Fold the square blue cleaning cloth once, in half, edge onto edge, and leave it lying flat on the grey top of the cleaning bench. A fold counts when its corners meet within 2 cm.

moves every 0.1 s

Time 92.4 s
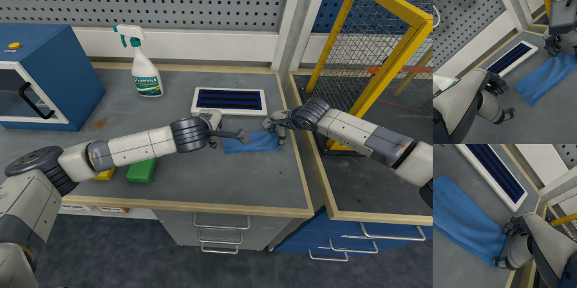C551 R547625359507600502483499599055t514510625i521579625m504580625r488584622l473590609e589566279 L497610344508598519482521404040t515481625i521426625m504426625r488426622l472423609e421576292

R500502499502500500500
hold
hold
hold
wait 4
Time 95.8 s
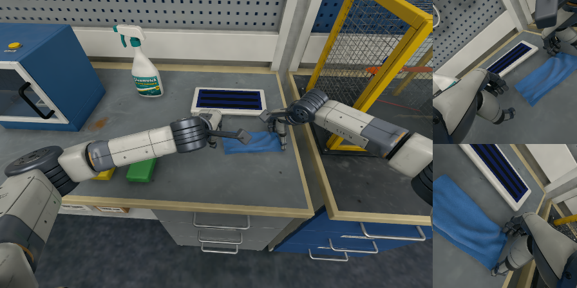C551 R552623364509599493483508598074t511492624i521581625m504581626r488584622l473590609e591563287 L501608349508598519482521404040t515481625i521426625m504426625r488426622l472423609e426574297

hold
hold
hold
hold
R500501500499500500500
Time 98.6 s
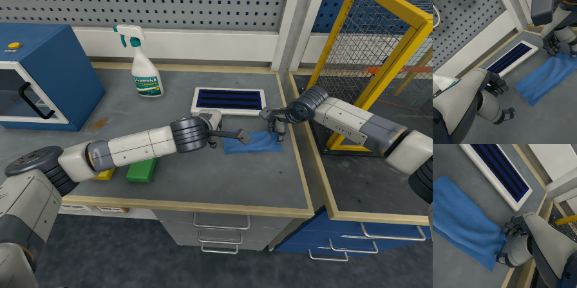C551 R552622364508599490483511598045t516520625i521581625m504581626r488584622l473590609e590562288 L501608349508598519482521404040t515481625i521426625m504426625r488426622l472423609e426574297

R501502499504500501500
R501503498506500502500
R501503498508500502500
R500503498507500502500
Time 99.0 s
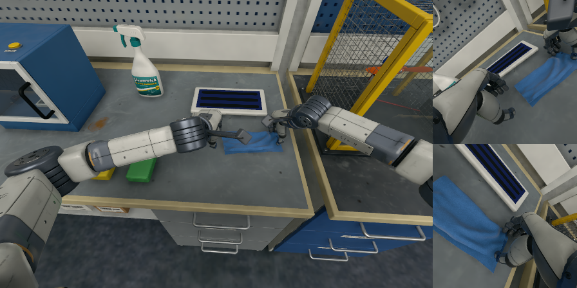C551 R552623364506600499483502599045t516521625i521581625m504581626r488584622l473590609e593564284 L502608349508598519482521404040t515481625i521426625m504426625r488426622l472423609e426574297

R500502499505500502500
hold
hold
hold
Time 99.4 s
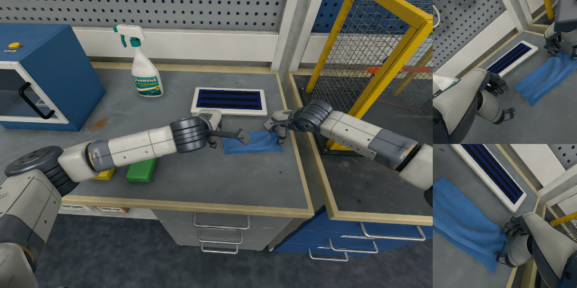C551 R552623364504600504483497599045t515521625i521581625m504581626r488584622l473590609e595564283 L501608349508598519482521404040t515481625i521426625m504426625r488426622l472423609e426574297

R500502500502500500500
R501501499505500501500
R501500498509500503500
R501499498512500504500
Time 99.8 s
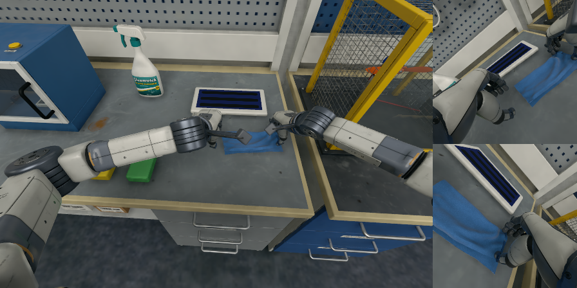C551 R552622363502599513483487598046t515520625i521581625m504581626r488584622l473590609e597565280 L502608349508598519482521404040t515481625i521426625m504426625r488426622l472423609e426574297

R501500498513500504500
R501501498511500504500
R501502499507500503500
hold
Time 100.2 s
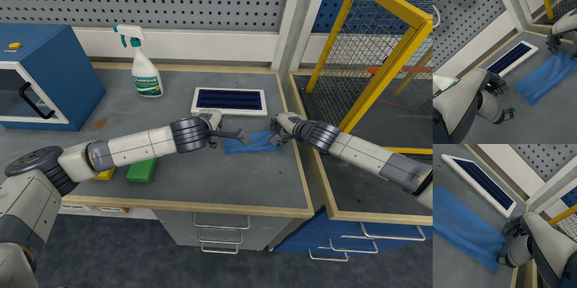C551 R548623358497597526484474595046t515519625i521581625m504581626r488584622l473590609e595570270 L497610344508598519482521404040t515481625i521426625m504426625r488426622l472423609e421576292

R500501501499500500500
hold
hold
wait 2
R500501500
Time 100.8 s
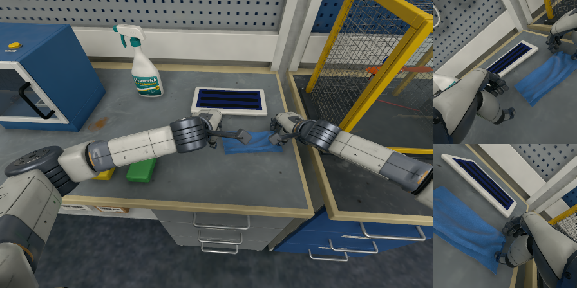C551 R553621363497597525484475596045t515520625i521581625m504581626r488584622l473590609e600568274 L501608349508598519482521404040t515481625i521426625m504426625r488426622l472423609e426574297

R500501499
R500501498
R500501497
R501501495
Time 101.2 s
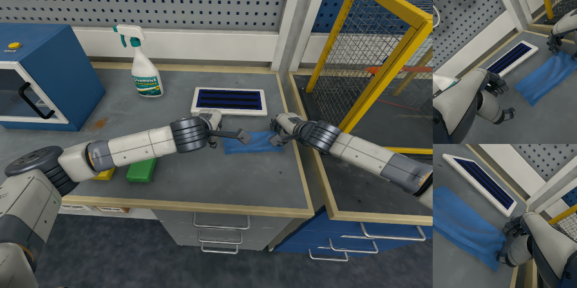C551 R553621362497597525484475595043t515522624i521581625m504581626r488584622l473590609e600568274 L501608349508598519482521404040t515481625i521426625m504426625r488426622l472423609e426574297

R501501494
R501502493
R502502493
R502502494
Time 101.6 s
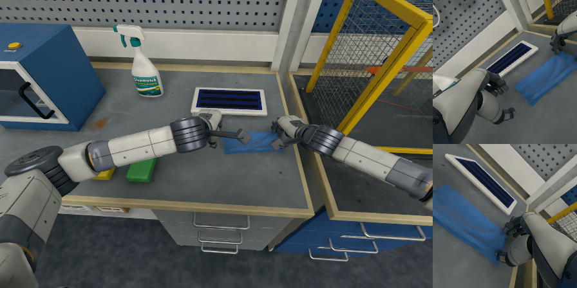C551 R553621359497597525484475595042t516524624i521581625m504581626r488584622l473590609e602568272 L502608349508598519482521404040t515481625i521426625m504426625r488426622l472423609e426574297

R501502494
R501502495
R501502496
R501502497
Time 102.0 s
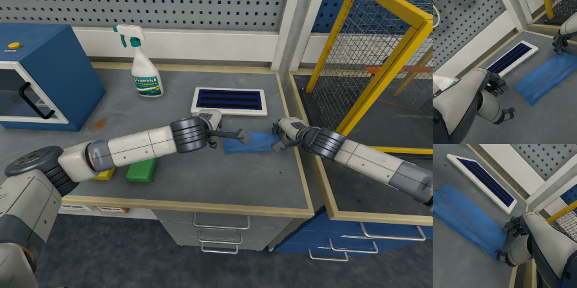C551 R553622357497597525484475595041t516525624i521581625m504581626r488584622l473590609e603568270 L502608349508598519482521404040t515481625i521426625m504426625r488426622l472423609e426574297

hold
hold
L502501502
L504502504
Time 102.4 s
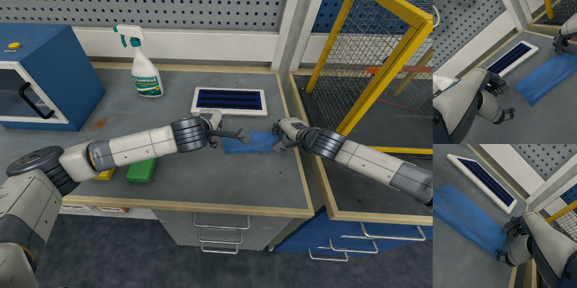C551 R553622357497597525484475595041t516525624i521581625m504581626r488584622l473590609e603568270 L502608350508598519482520404040t515481625i521426625m504426625r488426622l472423609e426574297

L508504507501501500500
L511506509501502500500
L513508511501502500500
L514510511501502499500
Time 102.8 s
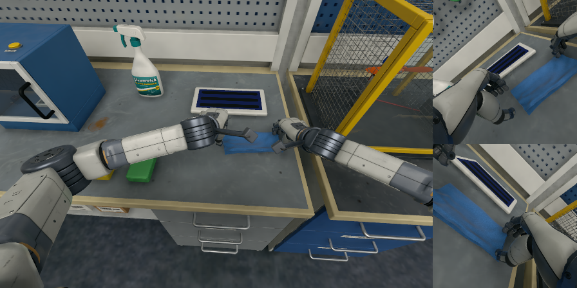C551 R553622357497597525484475595041t516525624i521581625m504581626r488584622l473590609e603568270 L507611354509598520479522405040t515481625i521426625m504426625r488426622l472423609e430576299

L513512510501503499500
L510513509502503500500
L508514508502502500500
L506515506502502499500
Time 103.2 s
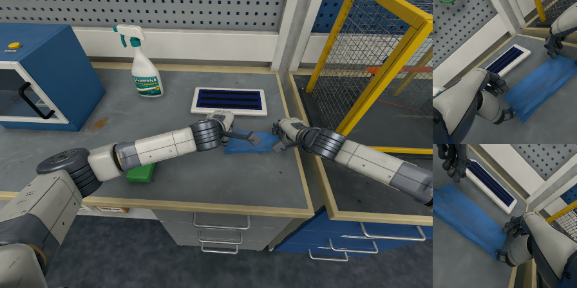C551 R553622357497597525484475595041t516525624i521581625m504581626r488584622l473590609e603568270 L511617357510597522476524406040t515481625i521426625m504426625r488426622l472423609e434578299

L504514503501502499500
L502512501501502500500
L500508501
L500506500
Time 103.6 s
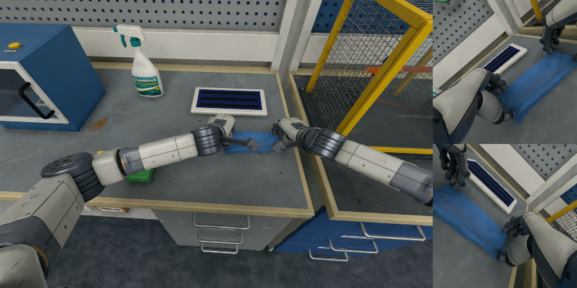C551 R553622357497597525484475595041t516525624i521581625m504581626r488584622l473590609e603568270 L512621358511597523474525407040t515481625i521426625m504426625r488426622l472423609e435580298

hold
hold
hold
L500501501
L500503501
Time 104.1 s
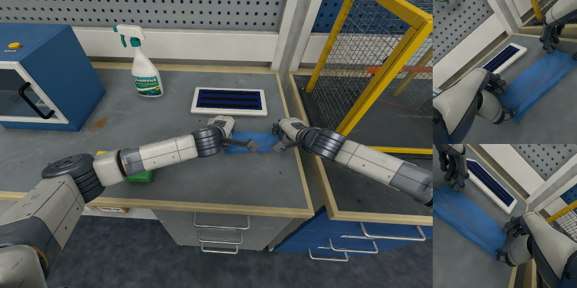C551 R553622357497597525484475595041t516525624i521581625m504581626r488584622l473590609e603568270 L512622358511597523474525407040t515481625i521426625m504426625r488426622l472423609e435581298

L500504500
L500503500
hold
L500502500
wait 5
L500501499
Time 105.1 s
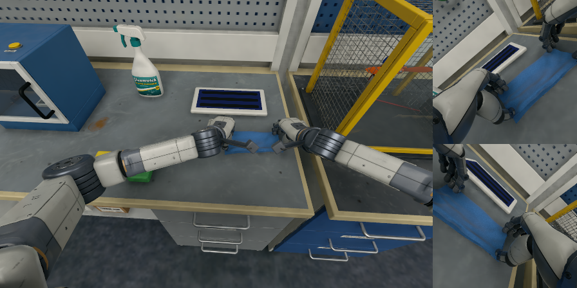C551 R549623352497597525484475595041t516525624i521581625m504581626r488584622l473590609e598570266 L507625353511597523474525407039t515480624i521426625m504426625r488426622l472423609e430583293

R501502499 L500501498
R501502498 L500502497
R501502497 L501502496
R501502497 L501502495
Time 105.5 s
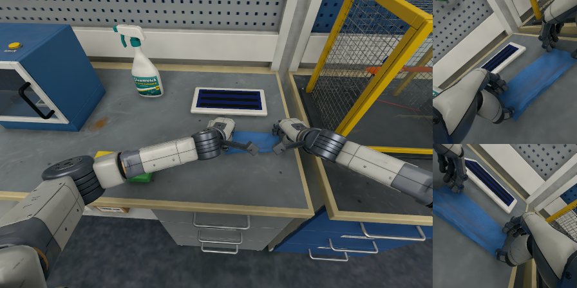C551 R554622356497597525484475595040t516525624i521581625m504581626r488584622l473590609e603568270 L512623357511597523474525407037t515478624i521426625m504426625r488426622l472423609e435581297

R501502497 L501502494t501503500
R501502497 L500502495t501504500
R501502497 L500502496t501505500
L500502497
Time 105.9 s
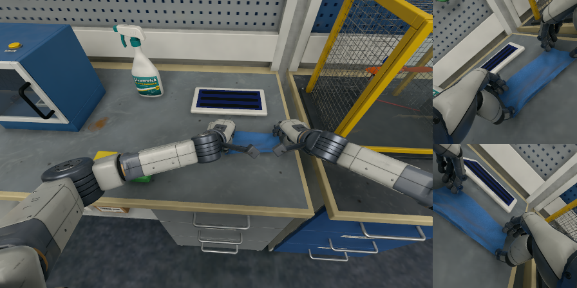C551 R554622355497597525484475595040t516525624i521581625m504581626r488584622l473590609e604568269 L512623355511597523474525407037t515478624i521426625m504426625r488426622l472423609e434582297

L501502498t501506501
hold
Lt500507501
hold
Lt500507501
R501501499 L500501499t500508501
R501498499 L500498499
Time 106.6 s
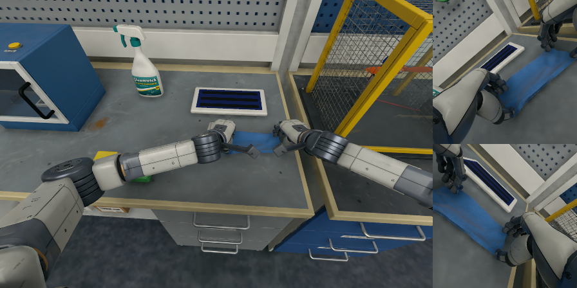C551 R554621355497597525484475595041t516525624i521581625m504581626r488584622l473590609e604567269 L512623355511597523474525407039t515480624i521426625m504426625r488426622l472423609e434582297

R500494500 L500494499t500508501
R500490501 L501490500
R500487501 L501487501t500499500
R500504500 L500503499t500495500
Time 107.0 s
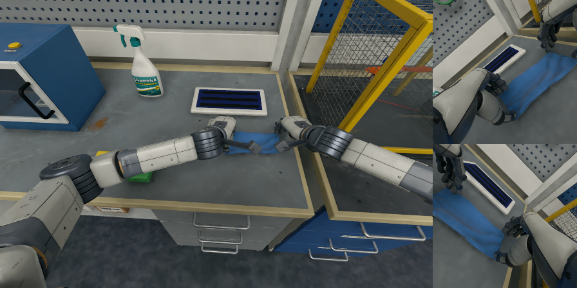C551 R554618355497597525484475595044t516521625i521581625m504581626r488584622l473590609e604566268 L512619355511597523474525407044t515485625i521426625m504426625r488426622l472423609e434581297

hold
Lt500496500
R499498500 L500499501
hold
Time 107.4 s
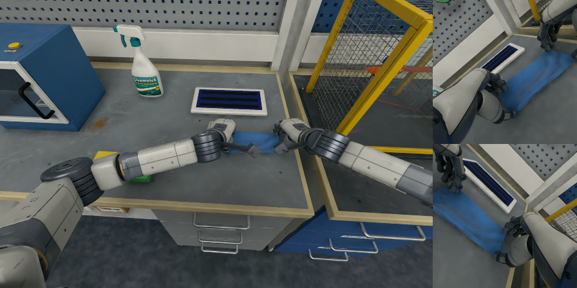C551 R554620355497597525484475595045t516521625i521581625m504581626r488584622l473590609e604567268 L512622354511597523474525407040t515481625i521426625m504426625r488426622l472423609e434582297

R500498500 L500499500
R500494500 L500494500
R500489500 L500490500
R500487500 L500488500
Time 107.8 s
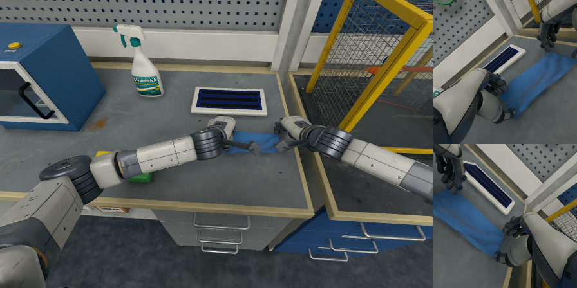C551 R554617355498597525484475595045t516521625i521581625m504581626r488584622l473590609e604566268 L512619354511597523474525407040t515481625i521426625m504426625r488426622l472423609e434581297

R500489499 L500489500
R500493499 L500493500
hold
hold
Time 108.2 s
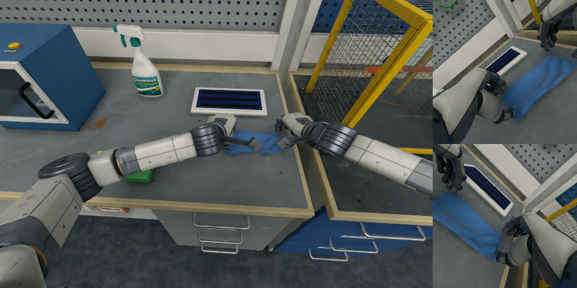C551 R554614354497597525484475595045t516521625i521581625m504581626r488584622l473590609e605564268 L512616354511597523474525407040t515481625i521426625m504426625r488426622l472423609e434580298

R500498501499500500500t499493500i500499501m500499500r500496500l500497501 L500497500t500501499i500498500m500498500r500498500l500498500
R500494501499499500500t499481500i500511501m500511500r500508500l500504499 L499493500499500501500t500513499i500486500m500486500r500486500l500487500
R500488499498498500500t500471499i500522500m500523500r500520500l500512495 L497488499498500502500t500525500i500475500m500475500r500479501l501482497
R500484497498497499500t500474498i500520499m500524500 L495483498497501502500t500528499i500473499m500472500r500478500l501482495
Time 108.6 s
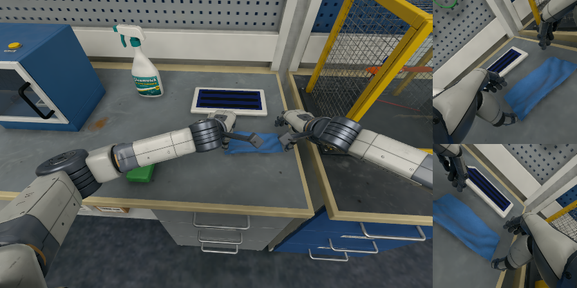C551 R554612354497597523483476596074t515503625i521593627m504592626r488593622l473594608e605563268 L512613354510597521473523406066t515493625i521412626m504412626r487413623l472410609e434578299

R501480496497496499500i500512498m500515499l500510495 L490479497497501502500t500519498r500484499l501489495e492485505
R502479494496495499500i500505498r500506499l499506497 L486478495496501503500i500493498r500489499
R504479491496495499500i500503499r500504500 L480479492496500503500t500503499r500493499l499493496
R504480488496495499500 L476481488496500503500l499494497
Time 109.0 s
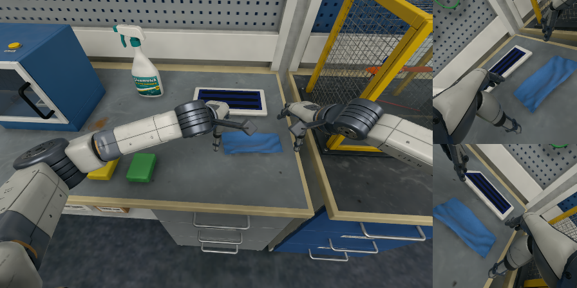C551 R555602351497598518475482595096t515488623i521604625m504607625r487607622l472604602e607557267 L504603351506599516472517405096t515512623i521398625m504394626r487394622l473400605e429572300

R505481486496495499500 L473482486496501503500
R506484485496495500500 L471484485496501503500
R506488484496496500500 L472486485496500503500
R506491485497497499500 L475489486497500502500
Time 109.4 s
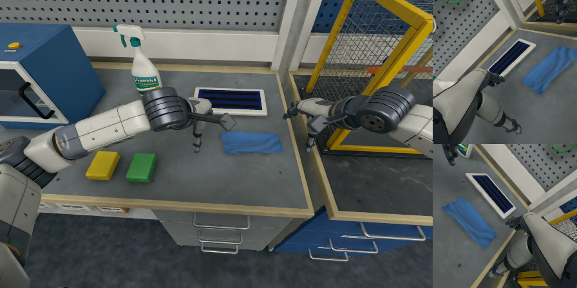C551 R557596344497599512469488594096t515488623i521606624m504607625r488607622l472605602e610553263 L492597344502599511471511405096t515512623i521398626m504394626r487393621l472396602e419568297

R504494488498498499500 L481493490498501502500
R502496492498498500500 L487496493
R501498496 L494499496
L498500499
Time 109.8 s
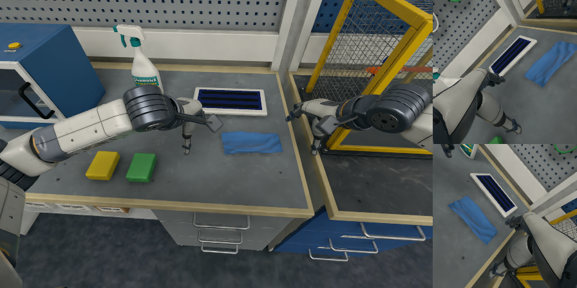C551 R558594341497599510467490594096t515488623i521606624m504607625r488607622l472605602e611552260 L487595341501600509469509405096t515512623i521398626m504394626r487393621l472396602e414566294

L500500500499500500500
Le500496501
hold
hold
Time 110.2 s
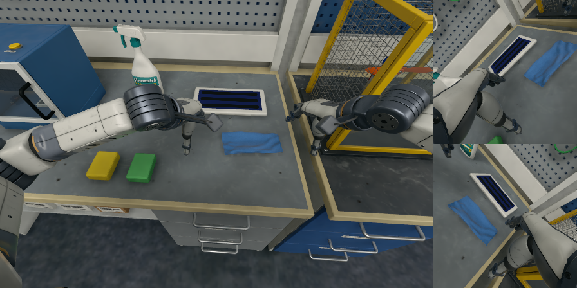C551 R558594341497599510467490594096t515488623i521606624m504607625r488607622l472605602e611552260 L487595341501600509469508405096t515512623i521398626m504394626r487393621l472396602e414565294

hold
hold
hold
hold
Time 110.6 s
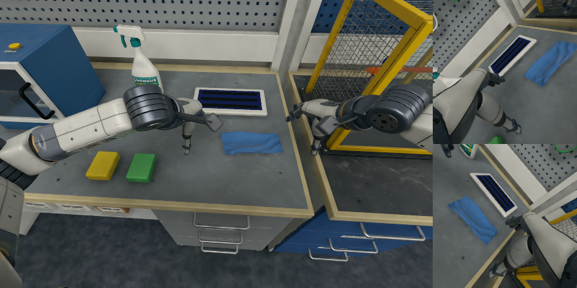C551 R558594341497599510467490594096t515488623i521606624m504607625r488607622l472605602e611552260 L487595341501600509469508405096t515512623i521398626m504394626r487393621l472396602e414565294

hold
hold
hold
hold
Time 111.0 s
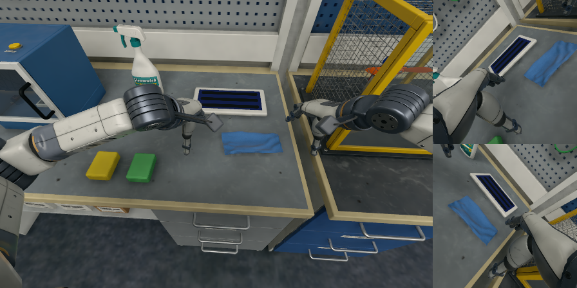C551 R558594341497599510467490594096t515488623i521606624m504607625r488607622l472605602e611552260 L487595341501600509469508405096t515512623i521398626m504394626r487393621l472396602e414565294

done
